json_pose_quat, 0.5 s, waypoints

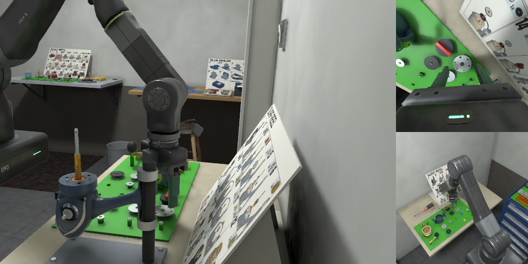R 581 -100 47, 0 0 -100, 78 -63 0, 64. Base. Camera 747 -768 373, -13 96 -25, 99 15 5
{"arm": {"position": [0.581, -0.100, 0.047], "rotation": [0.000, -0.903, -0.429, -0.002], "gripper": 0.064}, "base": [0.000, 0.000, 0.000]}

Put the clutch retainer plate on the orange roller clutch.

{"arm": {"position": [0.582, -0.098, 0.019], "rotation": [0.001, -0.903, -0.429, -0.002]}}
